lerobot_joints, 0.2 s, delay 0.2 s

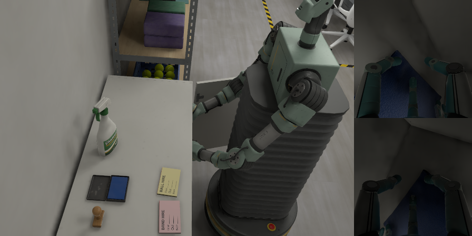R joints 18 8 -31 58 -27 -25 -115, 611 -154 629, 84 4 -54, -54 -4 -84, 56, tips 0 -37 147, 31 18 147, -32 18 147. L joints 29 11 -64 55 136 36 77, 611 87 630, 83 -11 -55, 54 -8 84, 57, tips 0 36 147, 31 -19 147, -32 -18 147. Torso joints 396. Camera 522 1120 1929, -1 -72 -69, -100 -4 6
{"right_j1.pos": 17.5, "right_j2.pos": 8.0, "right_j3.pos": -31.0, "right_j4.pos": 57.9, "right_j5.pos": -27.1, "right_j6.pos": -25.1, "right_j7.pos": -115.4, "right_grip.pos": 40, "right_thumb_x.pos": 0.0, "right_thumb_y.pos": -36.5, "right_thumb_z.pos": 146.6, "right_index_x.pos": 30.8, "right_index_y.pos": 18.2, "right_index_z.pos": 146.7, "right_middle_x.pos": -31.6, "right_middle_y.pos": 18.0, "right_middle_z.pos": 146.6, "left_j1.pos": 28.7, "left_j2.pos": 11.4, "left_j3.pos": -63.5, "left_j4.pos": 55.0, "left_j5.pos": 136.2, "left_j6.pos": 35.7, "left_j7.pos": 77.4, "left_grip.pos": 40, "left_thumb_x.pos": 0.0, "left_thumb_y.pos": 36.3, "left_thumb_z.pos": 146.8, "left_index_x.pos": 31.4, "left_index_y.pos": -18.6, "left_index_z.pos": 147.0, "left_middle_x.pos": -31.8, "left_middle_y.pos": -18.3, "left_middle_z.pos": 147.1, "t1.pos": 396.0}

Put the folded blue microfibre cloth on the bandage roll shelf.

{"right_j1.pos": 4.1, "right_j2.pos": 11.1, "right_j3.pos": -28.9, "right_j4.pos": 81.1, "right_j5.pos": -20.1, "right_j6.pos": -36.0, "right_j7.pos": -117.5, "right_grip.pos": 40, "right_thumb_x.pos": 0.0, "right_thumb_y.pos": -36.8, "right_thumb_z.pos": 146.3, "right_index_x.pos": 30.5, "right_index_y.pos": 18.1, "right_index_z.pos": 146.7, "right_middle_x.pos": -31.5, "right_middle_y.pos": 17.9, "right_middle_z.pos": 146.7, "left_j1.pos": 20.2, "left_j2.pos": 19.7, "left_j3.pos": -64.6, "left_j4.pos": 78.8, "left_j5.pos": 132.7, "left_j6.pos": 50.9, "left_j7.pos": 69.0, "left_grip.pos": 40, "left_thumb_x.pos": 0.0, "left_thumb_y.pos": 36.3, "left_thumb_z.pos": 146.8, "left_index_x.pos": 30.6, "left_index_y.pos": -18.5, "left_index_z.pos": 146.8, "left_middle_x.pos": -31.6, "left_middle_y.pos": -18.2, "left_middle_z.pos": 147.1, "t1.pos": 395.8}
